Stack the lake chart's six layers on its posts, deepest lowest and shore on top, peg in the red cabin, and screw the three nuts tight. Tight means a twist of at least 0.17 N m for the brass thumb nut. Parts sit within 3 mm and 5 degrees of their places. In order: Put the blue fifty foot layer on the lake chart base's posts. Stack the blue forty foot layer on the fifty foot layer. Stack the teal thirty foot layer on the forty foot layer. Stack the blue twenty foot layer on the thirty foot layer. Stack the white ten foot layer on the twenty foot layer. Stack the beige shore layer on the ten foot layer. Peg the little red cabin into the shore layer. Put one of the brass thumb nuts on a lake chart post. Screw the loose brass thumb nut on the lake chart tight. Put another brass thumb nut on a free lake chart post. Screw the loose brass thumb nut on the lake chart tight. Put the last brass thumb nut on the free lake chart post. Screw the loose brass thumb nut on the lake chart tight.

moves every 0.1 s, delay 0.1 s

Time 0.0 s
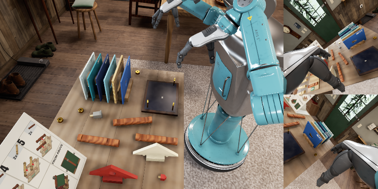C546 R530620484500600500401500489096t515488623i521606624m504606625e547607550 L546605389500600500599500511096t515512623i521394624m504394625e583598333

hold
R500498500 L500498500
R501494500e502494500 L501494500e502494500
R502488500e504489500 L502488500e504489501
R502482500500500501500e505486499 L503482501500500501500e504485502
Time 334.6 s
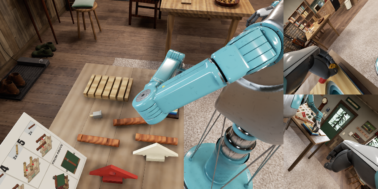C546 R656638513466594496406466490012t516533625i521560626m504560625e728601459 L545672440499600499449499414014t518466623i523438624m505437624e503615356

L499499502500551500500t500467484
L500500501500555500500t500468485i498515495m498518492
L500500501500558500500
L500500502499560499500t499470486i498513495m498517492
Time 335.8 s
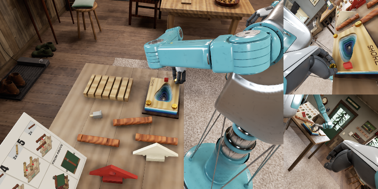C546 R656638513467594496406466490012t516533625i521560626m504560625e728601459 L545671440500600500466500594014t518467623i524438624m505437625e515605403

L502500500500501500500m500513494
hold
hold
L503499500500497500500t498484495i499506498m500509497
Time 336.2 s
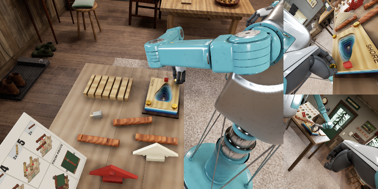C546 R656638513466594496406466490012t516533625i521560626m504560625e728601459 L545671440500600500467500594014t517467623i524439625m506437625e515605403

L503499500500491500500t500496499i500501499m500502499
L503499500500475500500t500501500i500499500m500499500
L503500500500458500500t500501500i500498500m500499500
L502500500500449500500t500501499i500498500m500498499e482506467
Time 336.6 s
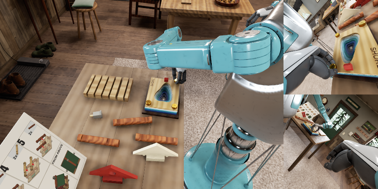C546 R656638513466594496406466490012t516533625i521560626m504560625e728601459 L545671440500600500443500582018t517470624i524437625m506436625e512607397

L500500500500448500500t500501499i500498500m500497500
L500500499500448500500t501506499i500493500m500493500
L500500499500448500500t500508500i500492500
L500500499501448500500t499508501i500494501e485501453
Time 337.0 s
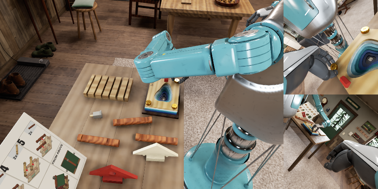C546 R656638513466594496406466490012t516533625i521560626m504560625e728601459 L546671440499600499400499509030t516476623i524431625m506430625e504610380

L500500499501447500500t499503501m500498500
L500501499501447499500
L500500499501448499500e499505460
L502500499501449499500e511521462
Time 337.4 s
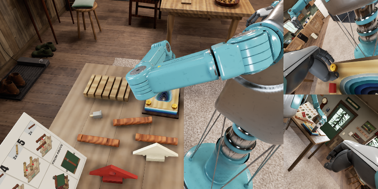C546 R656638513466594496407466490012t516533625i521560626m504560625e728601459 L545671440499600499418499443036t516479624i524428626m506428625e500610362

L502500499501449500500e522535465
L500500500501448501500
L499500501501447501500
L500500501501447501500
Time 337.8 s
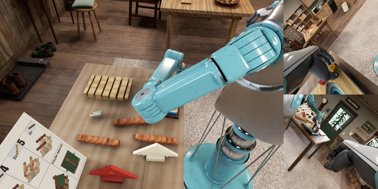C546 R656638513466594496406466490012t516533625i521560626m504560625e728601459 L546671440500600499480499402036t516479624i524428626m506428625e510624351

L500500500501450501500
L499499500501468501500
L500500500500488501500
hold
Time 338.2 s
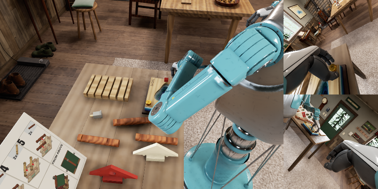C546 R656638513466594496406466490012t516533625i521560626m504560625e728601459 L546671440501600501536500407035t516479624i524428626m506428625e521634352

hold
L499500500500502501500t500497500i500504500m501502500
L498500500499504501500t500491500i500509500m501508500
L498500499499505500500t500488500i500512500m500511500
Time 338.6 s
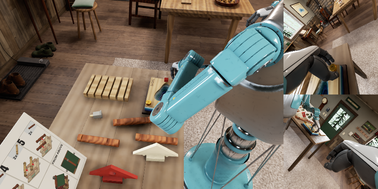C546 R656638513466594496406466490012t516533625i521560626m504560625e728601459 L546671440500600500535500406033t516477624i524430626m506429625e520634352

L499500500500509500500i499507500m500510500
L500500500500528500500t500496500i499505500m500505500
L501501500499547500500t500494498i499505498m500502499
L500501499499554499500t501480493i498512496m499507496
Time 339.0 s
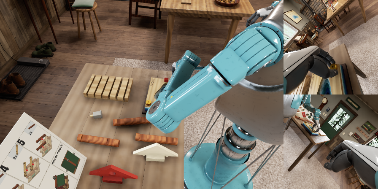C546 R656638513466594496406466490012t516533625i521560626m504560625e728601459 L545671440499600499505499400018t516471625i524437626m507438626e512626351

L500501499500553499500t503472488i497517494m499511494
L500500500500552499500t503475490i498515494e475465523
L500500499499552499500t503478491i498514495m500511495e480468533
L499500499499553499500
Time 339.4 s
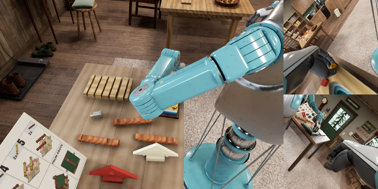C546 R656638513467594496406466490012t516533625i521560626m504560625e728601459 L545671440499600500426499433012t514466623i524439625m506439624e501611360

L500500499499556500500m500511496
L500501499499559500500t504480492i497514495m499510496
L500501499499560500500t504481493i497514495
L500501499499560500500t504483494i497513496m500509496
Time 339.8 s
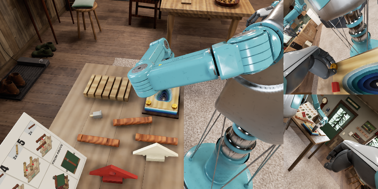C546 R656638513467594496406466490012t516533625i521560626m504560625e728601459 L545671440500600500400500501013t513467623i524438626m506439625e504610380

L500501499499560501500i498513496m500508497e519492551
L499500499499559501500t504483494m500507497
L499501499499559501500i498512496
L499501499499548500500t505482494e516488530
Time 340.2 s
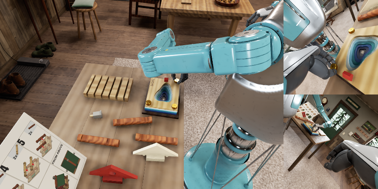C546 R656638513467594496406466490012t516533625i521560626m504560625e728601459 L545671440500600500438500579015t513468624i525438626m506439625e513607400

L498500499500525500500
Lt505480493i498513495
Lt505479493
Lm500508497
